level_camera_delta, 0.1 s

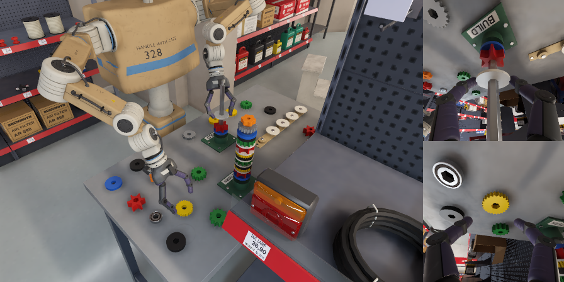R -89 697 537, 43 87 -25, 50 0 87, 74, tips 0 -46 146, 0 45 147. L 45 610 891, 14 87 -48, 96 0 29, 54, tips 0 35 146, 0 -36 147. Base. Camera 754, 0 65 76, 100 -1 0

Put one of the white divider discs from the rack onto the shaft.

R500500500500500500499t500500500 L500523500500500500486t500490498i500514498
